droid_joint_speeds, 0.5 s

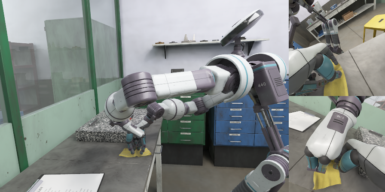R joints 79 -13 -86 90 33 -71 60, 440 493 865, -16 14 -98, 72 70 -2, 0, tips 22 49 153, 26 69 155, 9 56 78. L joints 44 92 -45 108 117 -85 -119, 382 528 873, -4 3 -100, 64 76 0, 14, tips 22 -34 153, 23 -82 154, 9 -54 91. Torso joints 472. Camera -533 1104 1401, 80 -56 -19, -58 -81 -4

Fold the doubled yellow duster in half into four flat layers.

[0.00, 0.00, 0.00, 0.00, 0.00, 0.00, 0.00, 1.00, 0.000, 0.000, 0.000, 0.000, 0.000, 0.000, 0.000, 0.000, 0.000, -0.02, -0.05, -0.02, -0.09, 0.07, 0.02, 0.02, 0.87, 0.000, 0.002, 0.000, 0.000, 0.000, 0.000, 0.000, 0.000, 0.003, 0.000]
